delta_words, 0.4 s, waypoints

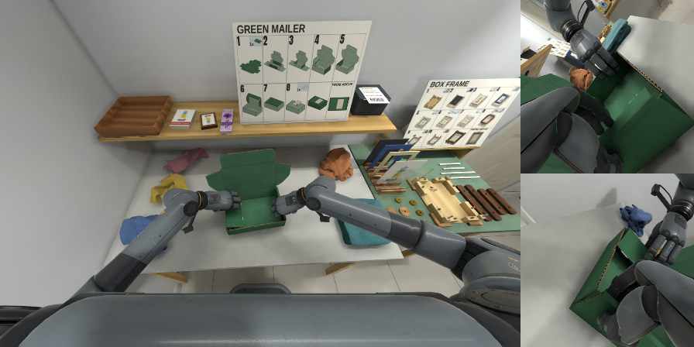R 93 666 299, -3 98 18, -99 0 -14, 3, tips 16 39 121, 25 58 123, 6 59 122, -14 60 120. L -125 647 319, 13 94 31, -97 19 -17, 38, tips 17 -20 123, 26 -75 124, 6 -74 124, -15 -72 121. Base. Head 0 53. Camera 715, 0 80 60, 100 0 0

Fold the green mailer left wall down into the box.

R right 2 down 10 away 1 tipaway 0 close 3t505528487i499484493m500494498r500496499 L right 1 down 5 away 3 tipleft 4 close 17t500493500i500504500m500502500r500503500 B500500500
